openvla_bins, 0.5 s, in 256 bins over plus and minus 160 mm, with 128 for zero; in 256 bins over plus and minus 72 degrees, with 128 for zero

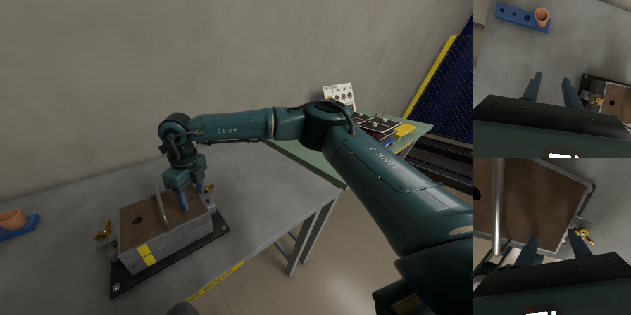R -126 115 453, 1 84 54, 41 -50 76, 60. L -512 114 251, -24 55 80, 83 -31 46, 41. Base. Camera 477, 0 -84 -55

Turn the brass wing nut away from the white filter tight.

155 113 151 128 105 113 139 128 128 128 128 128 128 94 128 128 128
